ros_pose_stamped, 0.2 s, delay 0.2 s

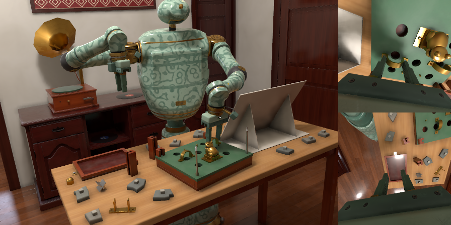R 388 -320 319, 0 0 -100, 92 38 0, 34. L 538 26 92, -13 -5 -99, 37 -93 0, 45. Base. Camera 1593 -398 555, -93 21 -29, 24 97 -6
right_pose: {position: {x: 0.3879, y: -0.3195, z: 0.3194}, orientation: {x: 0.556, y: 0.831, z: 0.002, w: 0.000}}
right_gripper: {position: 0.0335}
left_pose: {position: {x: 0.5383, y: 0.0259, z: 0.0921}, orientation: {x: 0.980, y: 0.188, z: -0.067, w: 0.013}}
left_gripper: {position: 0.0451}
base: {forward: 0.0000, left: 0.0000, turn_left: 0.000}

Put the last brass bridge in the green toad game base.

left_pose: {position: {x: 0.5384, y: 0.0262, z: 0.0826}, orientation: {x: 0.980, y: 0.188, z: -0.067, w: 0.013}}
left_gripper: {position: 0.0352}
